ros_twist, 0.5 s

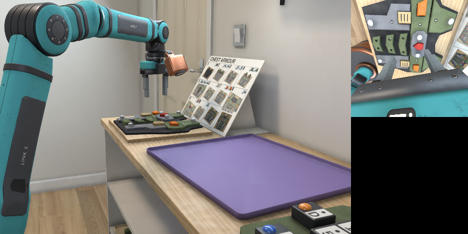R 491 624 138, 0 0 -100, 89 46 0, 70. Base. Camera 372 -739 333, 14 97 -21, 99 -14 0

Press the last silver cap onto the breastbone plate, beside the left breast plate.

twist: {linear: {x: -0.002, y: -0.004, z: 0.003}, angular: {x: 0.00, y: 0.00, z: 0.00}}
gripper: {position: 0.110}
cmd_vel: {linear: {x: 0.000, y: 0.000}, angular: {z: 0.000}}
